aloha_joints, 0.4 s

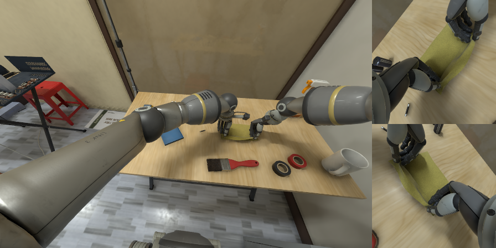R joints -58 136 42 79 117 -36 3, 656 -290 23, -45 0 -89, 85 32 -43, 3, tips 13 32 105, 18 47 106, 3 48 105, -11 48 102, -25 49 93. L joints 91 -6 -83 53 62 -68 45, 660 -153 23, -45 0 -89, -85 30 43, 2, tips 12 -32 105, 18 -46 106, 3 -48 106, -11 -47 103, -25 -51 93. Torso joints 159. Camera 279 8 527, 64 6 -76, 10 -99 0
[1.586, -0.099, -1.453, 0.919, 1.085, -1.192, 0.779, 0.03, 0.012, -0.032, 0.105, 0.018, -0.046, 0.106, 0.003, -0.048, 0.106, -0.011, -0.047, 0.103, -0.025, -0.051, 0.093, -1.008, 2.370, 0.732, 1.376, 2.034, -0.636, 0.056, 0.04, 0.013, 0.032, 0.105, 0.018, 0.047, 0.106, 0.003, 0.048, 0.105, -0.011, 0.048, 0.102, -0.025, 0.049, 0.093, 0.159]

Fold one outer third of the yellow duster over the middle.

[1.586, -0.099, -1.453, 0.920, 1.085, -1.192, 0.779, 0.34, 0.013, -0.019, 0.104, 0.018, -0.060, 0.105, 0.003, -0.059, 0.105, -0.011, -0.059, 0.103, -0.024, -0.060, 0.092, -1.008, 2.371, 0.732, 1.377, 2.034, -0.636, 0.057, 0.32, 0.013, 0.020, 0.105, 0.018, 0.059, 0.105, 0.003, 0.059, 0.105, -0.011, 0.059, 0.102, -0.023, 0.061, 0.092, 0.159]
